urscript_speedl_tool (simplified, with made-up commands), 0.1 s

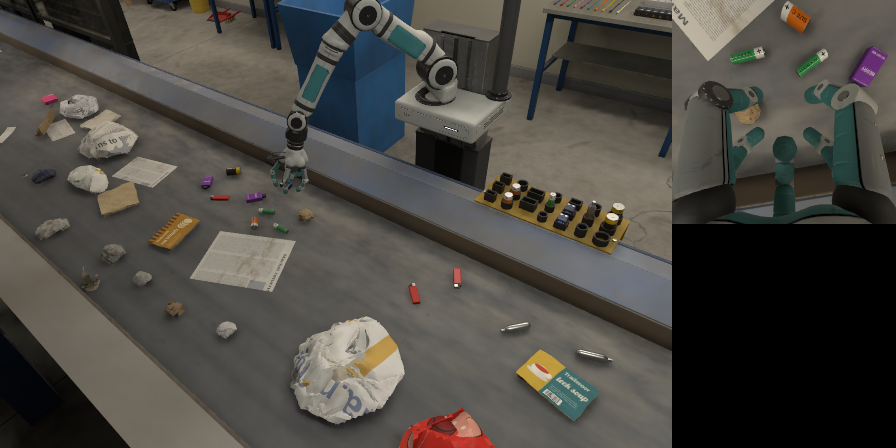R -258 1075 1441, -23 96 -19, 25 25 94, 55, tips 0 -51 146, 48 -16 147, 20 28 147, 13 -17 93, -33 -11 147. Base. Camera 1189, -6 66 75, 100 8 0

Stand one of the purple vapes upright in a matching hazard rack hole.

speedl(in_tool([0.265, 0.075, 0.079, -0.19, 0.25, 0.89]), a=5)
rq_move(166)
set_thumb([0.000, 0.000, 0.000])
set_index([0.000, 0.000, 0.000])
set_middle([0.000, 0.000, 0.000])
set_ring([0.000, 0.000, 0.000])
set_little([0.000, 0.000, 0.000])
set_base([0.000, 0.000, 0.00])
